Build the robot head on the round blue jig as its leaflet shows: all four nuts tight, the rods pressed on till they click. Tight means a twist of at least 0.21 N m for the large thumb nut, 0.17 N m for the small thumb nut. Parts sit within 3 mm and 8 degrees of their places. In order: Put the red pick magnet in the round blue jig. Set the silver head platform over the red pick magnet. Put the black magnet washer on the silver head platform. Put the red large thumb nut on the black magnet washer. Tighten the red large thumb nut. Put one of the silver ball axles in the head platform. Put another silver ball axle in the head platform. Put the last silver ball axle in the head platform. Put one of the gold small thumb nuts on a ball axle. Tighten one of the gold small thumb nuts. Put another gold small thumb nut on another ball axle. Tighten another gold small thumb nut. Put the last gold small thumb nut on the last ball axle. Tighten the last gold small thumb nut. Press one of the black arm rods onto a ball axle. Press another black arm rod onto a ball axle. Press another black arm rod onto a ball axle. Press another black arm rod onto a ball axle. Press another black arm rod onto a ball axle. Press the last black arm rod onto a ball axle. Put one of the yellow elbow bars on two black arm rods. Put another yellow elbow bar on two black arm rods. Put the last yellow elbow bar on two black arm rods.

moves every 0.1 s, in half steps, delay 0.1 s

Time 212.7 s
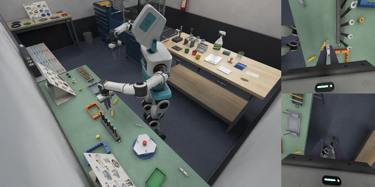C545 R442708583500600500563499578043e475647649 L443741441500600500433500426014e511658414

L500500500 B445497556
B452498549
B461498540
L497500500 B471499530
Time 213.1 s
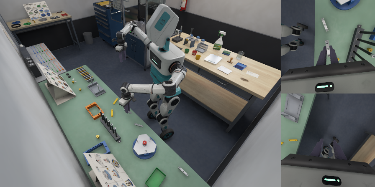C545 R457708574500600500550500586043e479647645 L479740434500600500445500416014e551658418

B482500519
R497502500 L496502502 B494500509
R499500502 B507500508
L496502499 B520500516
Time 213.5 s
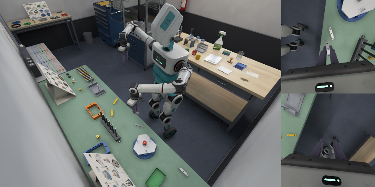C545 R459708571500600500547500588043e478648643 L487740432500600500449499414014e559658419

B532501529
R496502495 B543502540
L501502496 B552503548
B558503553
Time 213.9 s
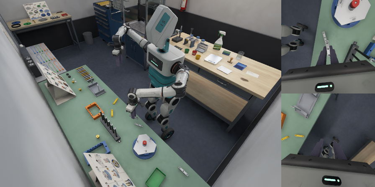C545 R441708549500600500537500593043e453648623 L485740414500600500459500409014e558658409

B561503556
B561503557
R501500498 B557503554
B551502547
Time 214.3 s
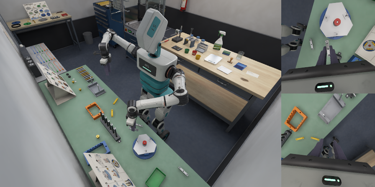C545 R420708512500600501520499598043e419647587 L487741386500600500475500403014e560658395

B542502539
B531501529
R502498504 L500498503 B518501518
L499496504
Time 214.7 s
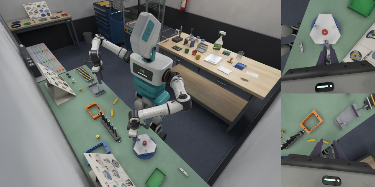C545 R412708490501600501511499599043e404647565 L490741371500600500484500401014e562658387

hold
hold
hold
R498502499
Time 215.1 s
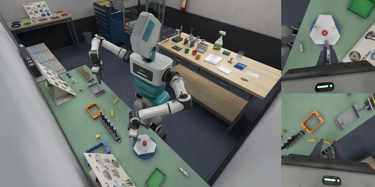C545 R412708491500600500511500599043e404647566 L490740372500600500484500401014e562658387

hold
hold
hold
L518502486500492500500
L538504471500484500500
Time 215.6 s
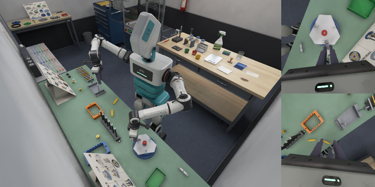C545 R412708491500600500511500599043e404648566 L490741372500600500485500401014e563658387

L555508461502472501500
L562512456500466500500
L558516458500466500500
L549518464500472500500
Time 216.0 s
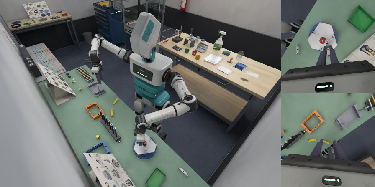C545 R412708491500600500511500599043e404648566 L502743363500600500506500400014e573661387

L533520475498482499500
L518520486498490499500
L508514496500494500500
hold
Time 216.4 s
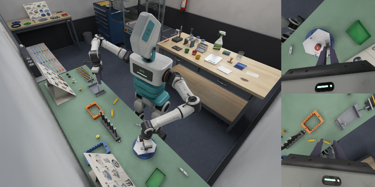C545 R412708491500600500511500599043e404648566 L508747358500600500519500402014e576663387

L500500500
hold
hold
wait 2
L500512500500502500500
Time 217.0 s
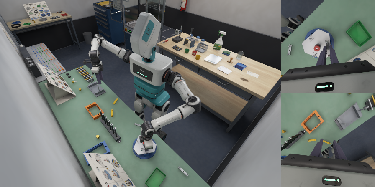C545 R412708491500600500511500599043e404648566 L508747358500600500519500402014e576663387

L498526499500504500500
L501524498
L501514498
L500510500
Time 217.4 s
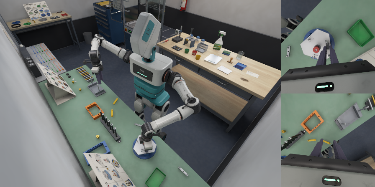C545 R412708491500600500511500599043e404648566 L508752358500600500518500402014e575665387

L500510500e497496500
hold
hold
hold
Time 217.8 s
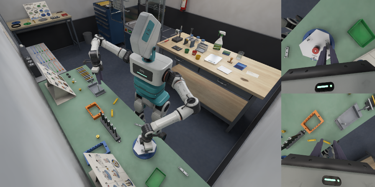C545 R412708491500600500511500599043e404648566 L508753358500600500518500402014e575664387

L500512500
L500522500
L500522500
L498512499
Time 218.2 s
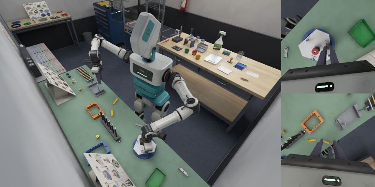C545 R412708491500600500511500599043e404648566 L509756358500600500518500402014e574666386

L499510502
L499508502
hold
L500504500
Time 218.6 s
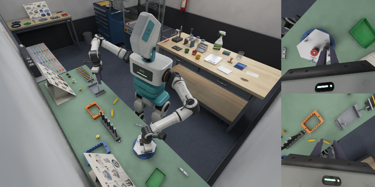C545 R412708491500600500511500599043e404648566 L508758358500600500518500402014e574666386

hold
hold
L500502500500500500514
L500500500
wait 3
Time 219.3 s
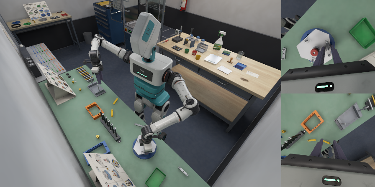C545 R412708491500600500511500599043e404648566 L508758358500600500518500402028e574666386

hold
L500472500
L499444504
L494428525500506500500
L490430552500512500500
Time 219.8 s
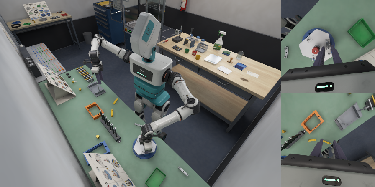C545 R412708491500600500511500599043e404648566 L508750359500600500517500401028e576663387

L482452583500518500500
L477478607501524498500e496476505
L474496617501528498500
L473504619501528498500
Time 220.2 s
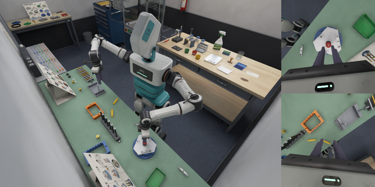C545 R412708491500600500511500599043e404648566 L504741379500600499502499400028e576658388

L473510619503528500500
L473516619503530500500
L475526613502528501500e444492499
L478536602502526501500
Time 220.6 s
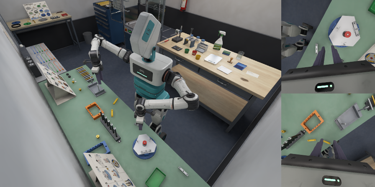C545 R412708491500600500511500599043e404648565 L498744404500600499480499402028e566656388

L482548579502520501500
L488554553502514501500
L494548528503510500500
L498536513
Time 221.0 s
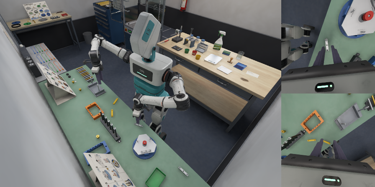C545 R412708491500600500511500599043e404648565 L495754420500600500466500406028e555659387

L498520503502502501500
hold
hold
hold
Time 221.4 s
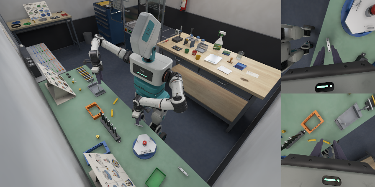C545 R412708491500600500511500599043e404648566 L494758420500600500465500406028e555661387

hold
L501516498
L501532496
L501542496
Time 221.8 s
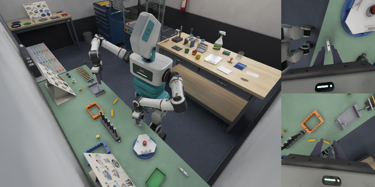C545 R412708491500600500511500599043e404648566 L494761420500600500465500406028e554663387

L500542497
L502534501e487512501
L500524500
L498512499
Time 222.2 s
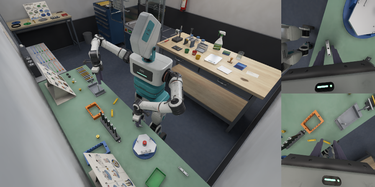C545 R412708491500600500511500599043e404648566 L494769420500600500465500406028e552666386

hold
hold
L502500501500500500473
hold
L500500500
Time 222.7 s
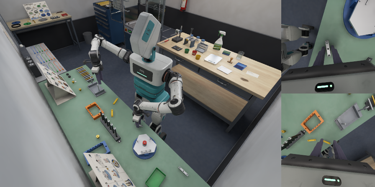C545 R412708491500600500511500599043e404648566 L495769420500600500465500406017e552667386

hold
L500496500
L500480500
L500460500
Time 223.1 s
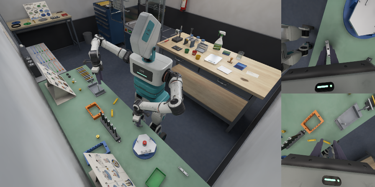C545 R412708491500600500511500599043e404648566 L495768420500600501465500406014e553666386

L500442500
L500434500
L500442500
L500456500
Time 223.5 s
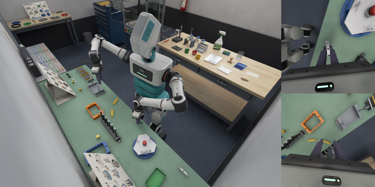C545 R412708491500600500511500599043e404648566 L494755420500600500465500406014e556660387

L500476500
hold
hold
L498496479500484500500
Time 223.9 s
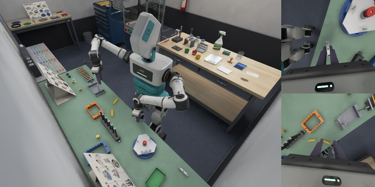C545 R412708491500600500511500599043e404648566 L494752420500600500465500406014e557658387

L499490457500466500500e516492502
L499486440500448500500
L497484433497434500500
L498484432498424499500
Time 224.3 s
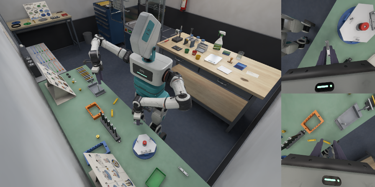C545 R412708491500600500511500599043e404648566 L494749408500600500501500400014e562657387

L499484430500420500500
L498484432499420502500e516494502
L498486432497420500500e508490503
L497488433498422499500e502494501
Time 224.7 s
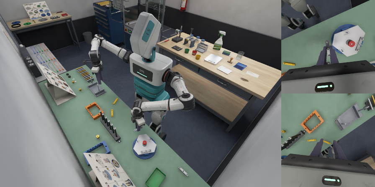C545 R412708491500600500511500599043e404648566 L494746393500600500559500419014e565656388

L498490434500426500500e500498500
L499496440500438500500e497498500
L499502447498450499500
L498508462497464500500
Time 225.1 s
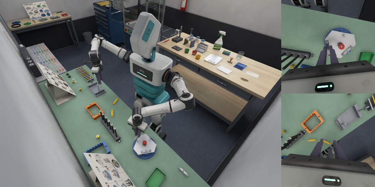C545 R412708491500600500511500599043e404648566 L493745380500600500590500456014e565656388

L498514476499478502500
L501512488500490500500
L500504497500496500500
L500500500
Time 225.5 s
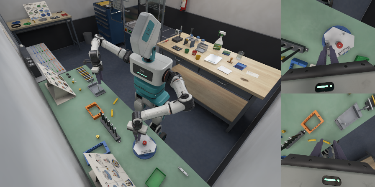C545 R412708491500600500511500599043e404648566 L493747376500600500594500466014e564657387

hold
hold
hold
hold
L500512503
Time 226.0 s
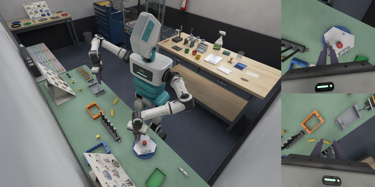C545 R412708491500600500511500599043e404648566 L493747376500600500594500466014e564657387

L500526503
L502526501
L501516498
L500510500
